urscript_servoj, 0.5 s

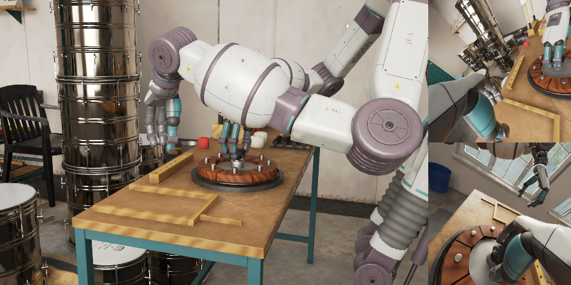R joints 47 30 -66 114 47 -62 -8, 468 97 89, 1 -1 -100, 24 97 -1, 62, tips 21 17 153, 34 99 155, 9 99 154. L joints 16 35 9 110 58 -83 -32, 571 385 165, 0 0 -100, -76 64 0, 57, tips 21 -19 153, 34 -96 155, 9 -97 155. Torso joints 540. Camera 103 1283 390, 34 -91 -22, -94 -35 1
servoj([0.8163, 0.5199, -1.1451, 1.9822, 0.8177, -1.0877, -0.1359]) # right
rq_move(122) # right
set_thumb([0.021, 0.017, 0.153]) # right
set_index([0.034, 0.099, 0.155]) # right
set_middle([0.009, 0.099, 0.154]) # right
servoj([0.2751, 0.6084, 0.1534, 1.9210, 1.0105, -1.4412, -0.5634]) # left
rq_move(134) # left
set_thumb([0.021, -0.019, 0.153]) # left
set_index([0.034, -0.096, 0.155]) # left
set_middle([0.009, -0.097, 0.155]) # left
set_torso([0.540])

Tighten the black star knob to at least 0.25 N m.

servoj([1.0221, 0.4559, -1.2630, 1.7563, 1.4103, -1.2213, -0.9845]) # right
set_thumb([0.022, 0.017, 0.154]) # right
servoj([0.2749, 0.6082, 0.1545, 1.9203, 1.0122, -1.4407, -0.5644]) # left
